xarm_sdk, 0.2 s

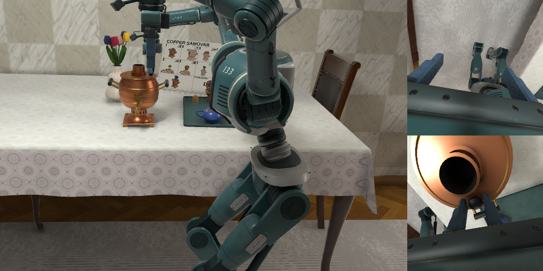R 363 -523 1023, 0 1 -100, -21 -98 -1, 29. L 352 224 1230, 0 0 -100, 0 -100 0, 110. Base. Camera 334 1353 1466, -11 -92 -37, -99 9 5
right.set_servo_cartesian([363.4, -523.2, 1022.9, -179.5, 0.2, -11.9])
right.set_gripper_position(227)
left.set_servo_cartesian([351.7, 223.7, 1230.2, 180.0, 0.0, 0.1])
left.set_gripper_position(850)
base.move(0.0, 0.0, 0.0)

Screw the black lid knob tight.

right.set_servo_cartesian([363.8, -523.2, 1022.9, -179.5, 0.2, 16.6])
base.move(0.1, 0.1, 0.0)
